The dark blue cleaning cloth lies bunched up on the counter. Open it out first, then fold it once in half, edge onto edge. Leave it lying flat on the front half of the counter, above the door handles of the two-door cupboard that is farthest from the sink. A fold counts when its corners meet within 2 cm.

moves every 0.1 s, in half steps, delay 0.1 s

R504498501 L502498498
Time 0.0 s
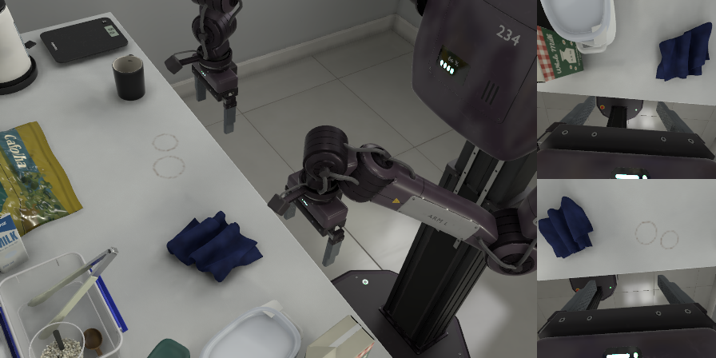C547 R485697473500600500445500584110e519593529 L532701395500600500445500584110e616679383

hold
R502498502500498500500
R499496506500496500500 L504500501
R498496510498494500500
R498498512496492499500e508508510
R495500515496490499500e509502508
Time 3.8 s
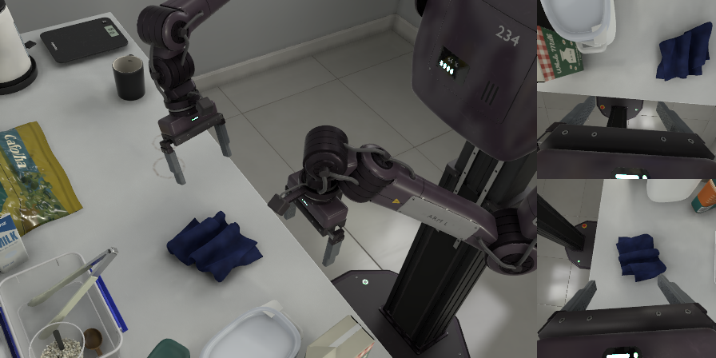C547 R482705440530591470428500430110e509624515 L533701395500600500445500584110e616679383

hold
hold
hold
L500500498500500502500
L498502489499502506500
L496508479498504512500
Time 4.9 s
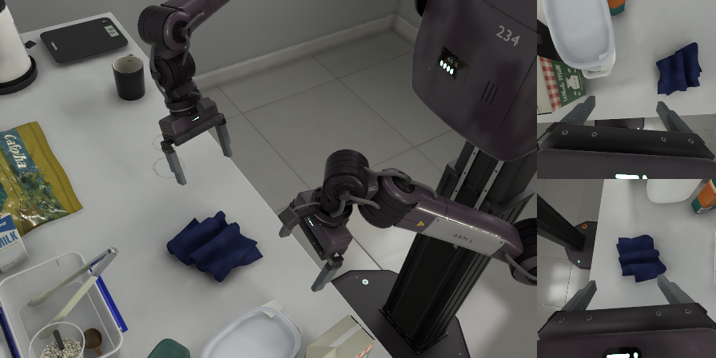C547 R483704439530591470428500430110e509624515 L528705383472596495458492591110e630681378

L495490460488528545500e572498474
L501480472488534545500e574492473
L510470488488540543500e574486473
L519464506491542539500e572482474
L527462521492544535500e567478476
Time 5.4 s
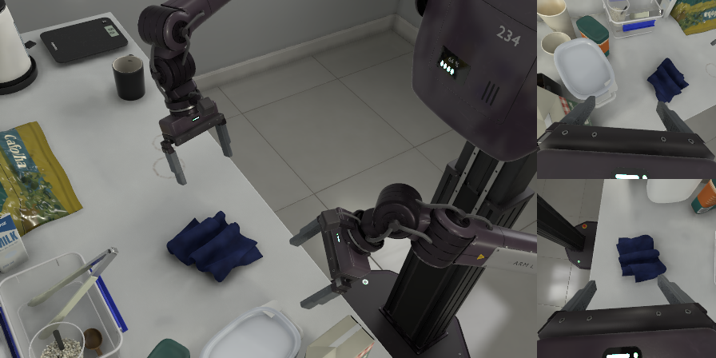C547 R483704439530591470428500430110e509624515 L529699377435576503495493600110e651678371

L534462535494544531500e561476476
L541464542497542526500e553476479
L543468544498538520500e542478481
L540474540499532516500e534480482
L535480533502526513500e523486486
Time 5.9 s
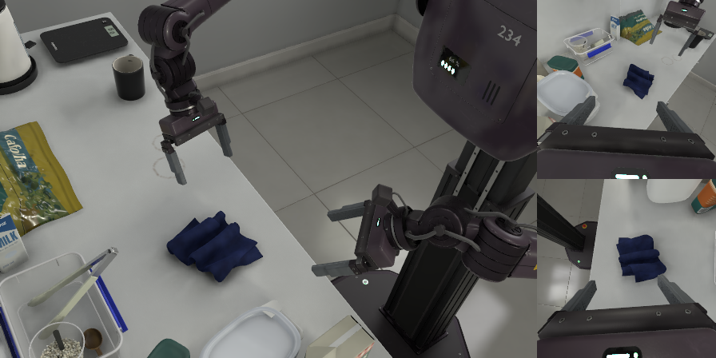C547 R483705439530591470428500430110e509624514 L539689388425560527534500594110e666671365

L526486523503518507500
L514492511501508504500
hold
L502500500500500500500
hold
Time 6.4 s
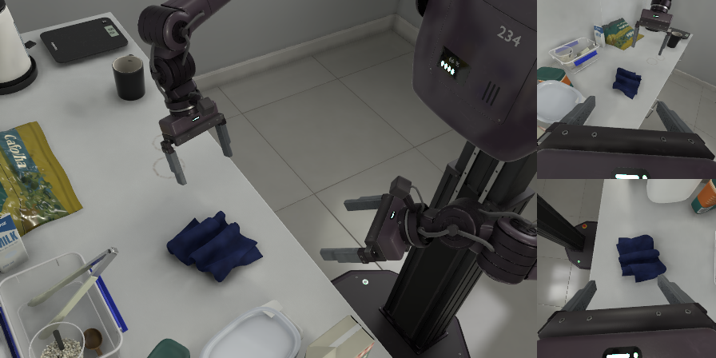C547 R483705439530591470428500430110e509624514 L542688392425557534542500591110e668669364

hold
hold
hold
L506498499
hold
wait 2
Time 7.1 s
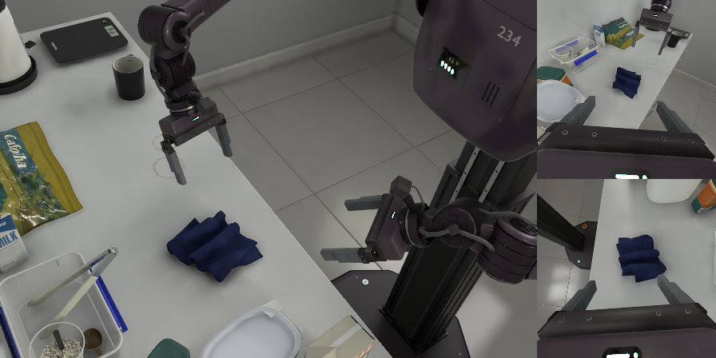C547 R483705439530591470428500430110e509624514 L543688392426557534541500591110e668669364

R502502500 L502502498
R502512500e498512498 L502514498e496516499
R504528499e498528498 L504530499e496532499
R504540499e498540498 L504542501e498542500
R502548500e499546496 L502550500e500542502
R502546500e499546496 L502548498e498542502
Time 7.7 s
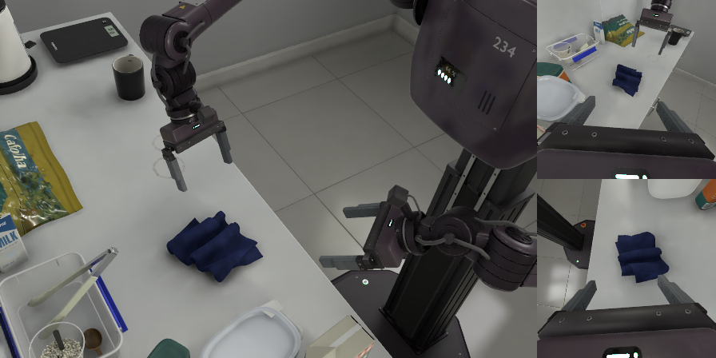C547 R483712439530591470428500430110e509632514 L543695392426557534541500591110e669677364

R504540501e498542498 L504540501e496542499
R504540499e498542498 L504540501e496542497
R502540498e498544498 L504540499e496542497
R502534500e498542498 L502536498e494544497
R502524500e500536500 L502526500e491542494
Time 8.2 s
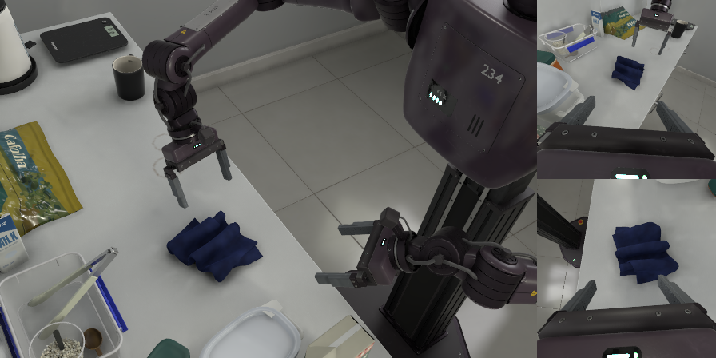C547 R483725439530591470428500430110e509644514 L543708391426557534541500591110e669689364

Le492524497
hold
hold
hold
hold
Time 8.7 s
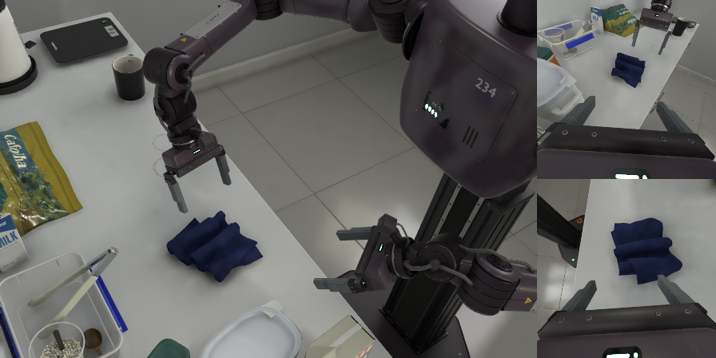C547 R483727440530591470428500430110e509646515 L543710392425557534542500591110e668691364

R504504499500500500460
R507510497500500500460
R509516494500500500460e497496495
R512520492500500502460
R510522492500500502460
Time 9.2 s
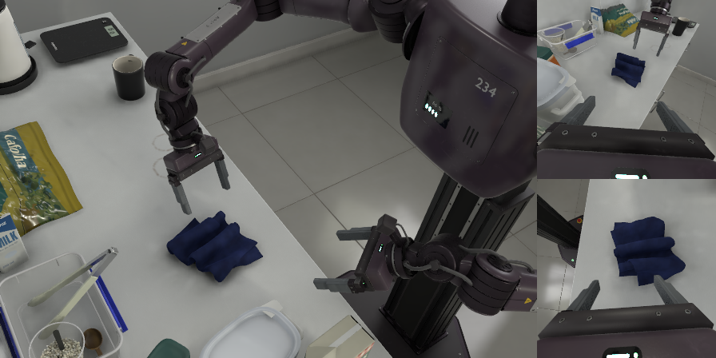C547 R484730439530591470428500430083e508646514 L543710392425557534541500591110e668691364

R511524494500500500460
R509518496500498500462
R507510497
R505504497
hold
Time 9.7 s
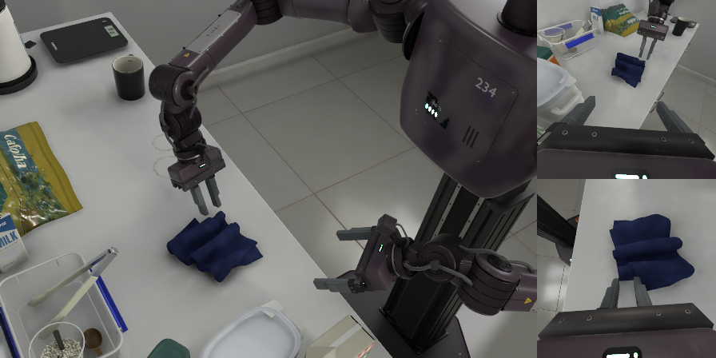C547 R486735437530591470429500430023e508648513 L543710392426557534541500591110e668691364

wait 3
R502498500
R502498502
hold
R502498500
hold
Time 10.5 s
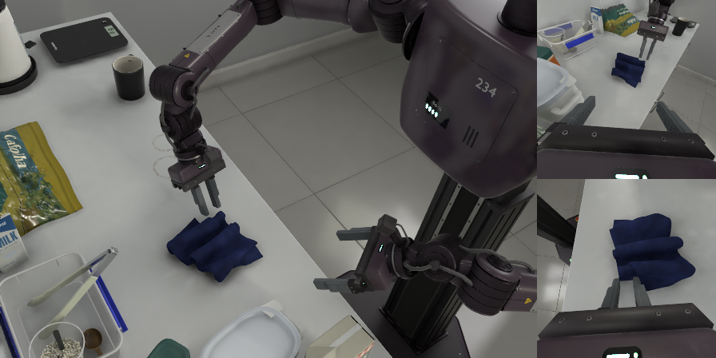C547 R485735438530591470429500430023e508648513 L543710392425557534541500591110e668691364

hold
R505506495
R510516492
R512524492500502500500
R510526492
R510522492
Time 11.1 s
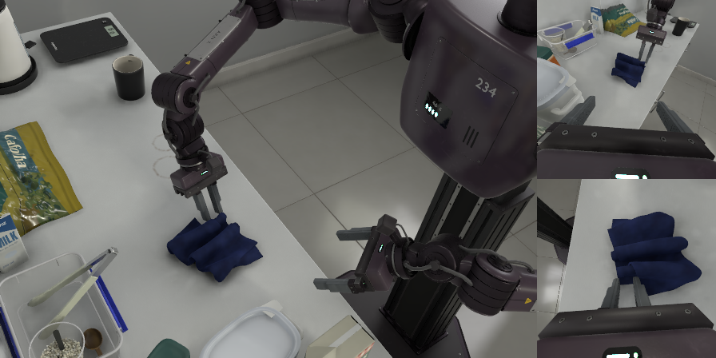C547 R487740436530591470428500430023e508650512 L543710392425557534541500591110e668691364

R509516494
R507510495
R505506497
hold
hold
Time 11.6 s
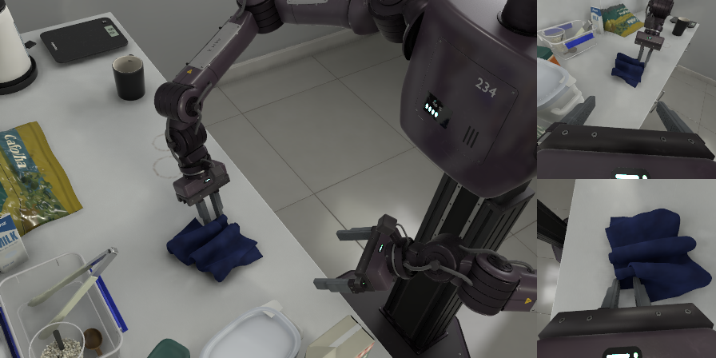C547 R488743435530591470428500430023e508652511 L543710392425557534541500591110e668691364

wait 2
R502502498
R502504498
R504504501500500500490
R504504501500500500490
R504504499500500500490
hold
R504504501502500500490
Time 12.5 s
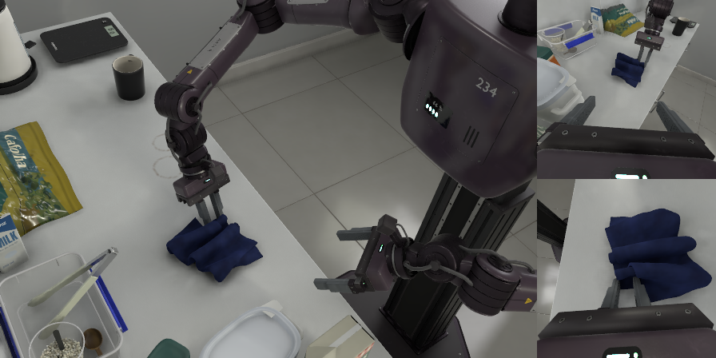C547 R488743434529590469428500430014e508652511 L543710391425557534541500591110e668691364

R504504501502500500493
R504504501500500500493
R504504501500500500493
R504504501500500500494
hold
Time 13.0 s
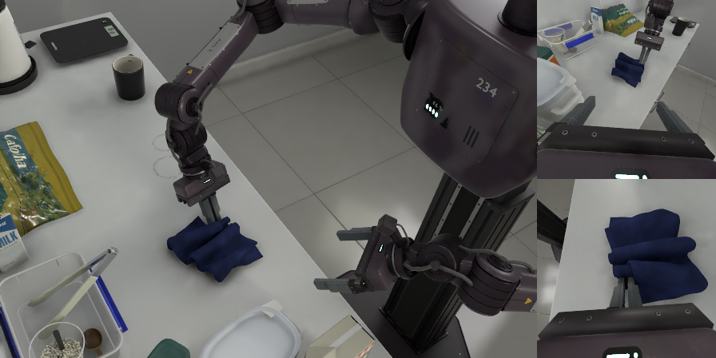C547 R488743434529591469428500430004e508652511 L543710391425557534541500591110e668691364

hold
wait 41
R508492499500504500500
R517482497502512500500
R529464495502520500500
R540446493500526500500
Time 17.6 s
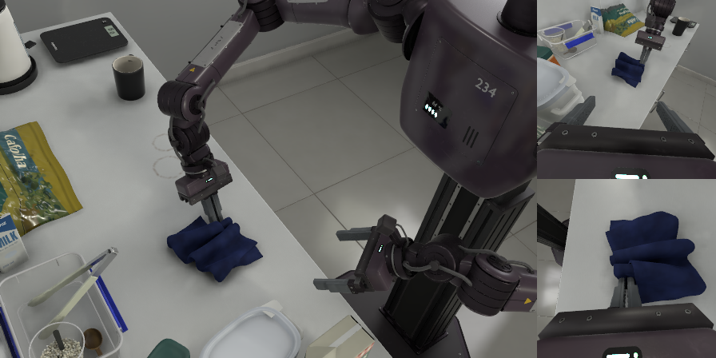C547 R490740434527591468424500435004e510650515 L543710391426557534541500591110e668692364

R545438490500532500500
R545438490500534500500
R543438489500532500500
R537436484500532500500
R531436483500532500500
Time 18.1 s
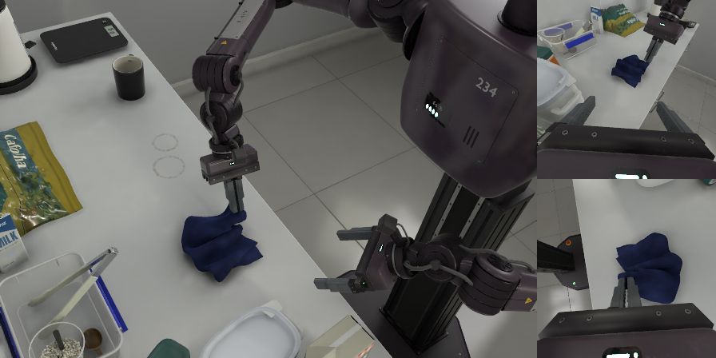C547 R502723431516591462408500461004e516642526 L543710392425557534541500591110e668691364

R528436481500532500500
R523430476500532498500
R516424470500530498500
R507422463500530500500
R502424458500530500500
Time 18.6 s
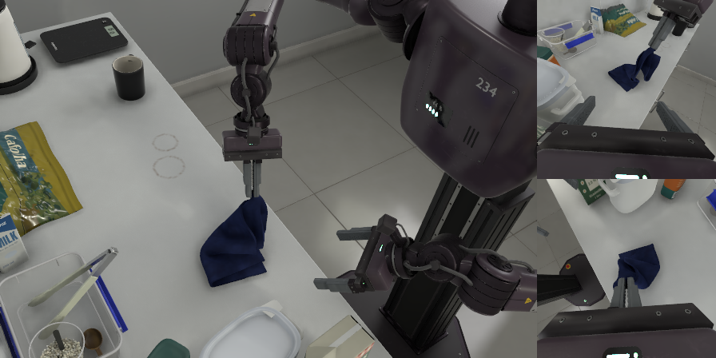C547 R507704425504591459400500490004e514639525 L543710392425557534541500591110e668692364

R498426455500530500500e462506452
R499430449500530500500e454490439
R504436442500528500500e450472428
R507442438500526500500e453460422
R509452439500522500500e460456418
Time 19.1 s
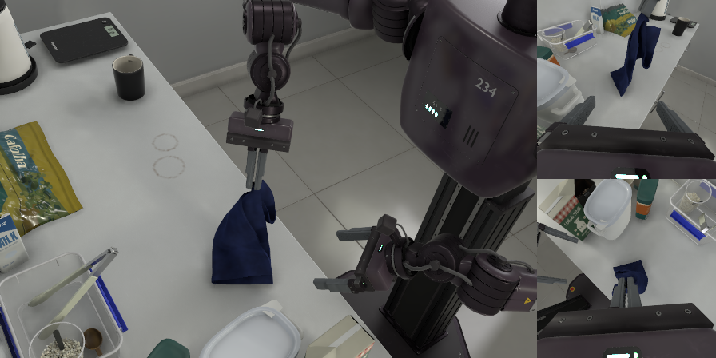C547 R507685410492591459402500518004e502634507 L543710392425557534541500591110e668692364

R513462441500520500500e467454423
R511470449500516500500e479454435
R509476461500512500500e487462451
R507484475500508500500e494470466
R504490487500506500500e497478483
